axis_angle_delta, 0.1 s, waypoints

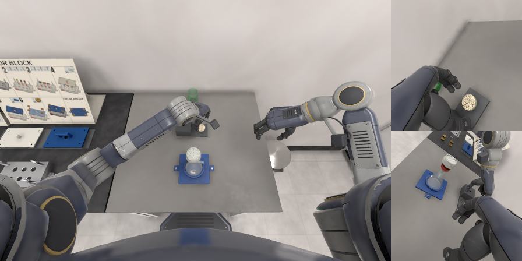R 365 -254 203, 0 0 -100, 17 98 0, 54, tips 15 12 124, 24 81 126, 6 81 125, -10 40 66, -22 39 59. L 484 -24 101, -1 0 -100, -89 46 1, 54, tips 15 -12 124, 24 -81 125, 6 -82 125, -10 -40 66, -21 -39 59. Base. Head 0 60. Camera 100 -1 704, 50 0 -87, 0 -100 0

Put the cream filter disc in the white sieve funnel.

right position: -0.1 0.0 0.1; gripper: 5.5; thumb: 0.0 0.0 0.0; index: 0.0 0.1 0.0; middle: 0.0 0.0 0.0; ring: 0.0 0.1 -0.1; little: 0.0 0.0 -0.1
left position: 1.7 -0.3 -3.5; rotation: 0.02 -0.21 0.98 2.0; gripper: 5.4; thumb: 0.0 0.0 0.0; middle: 0.0 0.0 0.0; ring: 0.0 0.0 0.1; little: 0.1 0.0 0.0
base: 0.1 0.0 0.0
head: -0.1 -0.2
